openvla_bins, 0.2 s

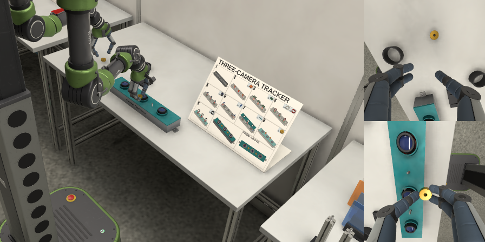R -179 -111 1726, -8 77 63, -61 46 -64, 17, tips 0 -17 145, 12 18 146, -12 16 146. L -386 -337 1976, -8 77 63, 91 -20 35, 43, tips 0 31 145, 12 -30 146, -12 -30 147. Base. Camera 1123, 8 -77 -63

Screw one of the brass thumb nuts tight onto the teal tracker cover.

127 128 127 128 128 128 4 128 128 128 128 128 128 128 128 128 127 128 127 128 128 128 88 128 128 128 128 128 128 128 128 128 128 128 128
